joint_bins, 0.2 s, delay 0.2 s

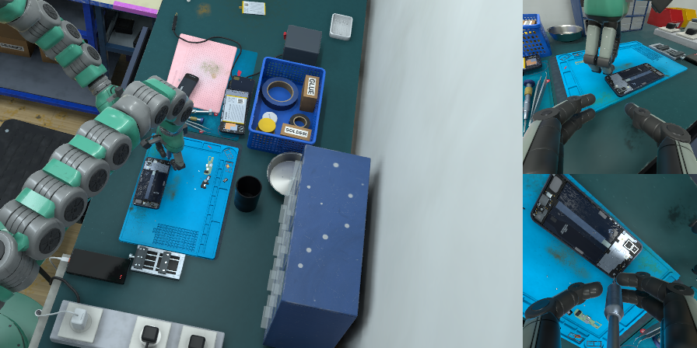R joints -2 24 -20 4 11 29 -65, 681 182 41, -1 0 -100, -27 96 0, 17, tips 0 -18 129, 12 16 131, -12 17 131. L joints 17 15 30 26 21 14 -43, 611 279 51, 47 -72 -51, -84 -54 0, 40, tips 0 29 145, 12 -28 146, -12 -28 147. Camera 455 -762 1531, 26 48 -84, 95 -29 13

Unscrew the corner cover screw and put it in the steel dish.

116 126 136 132 126 125 180 34 128 128 128 128 128 128 128 128 128 128 128 128 128 128 128 128 81 128 128 128 128 128 128 128 128 128
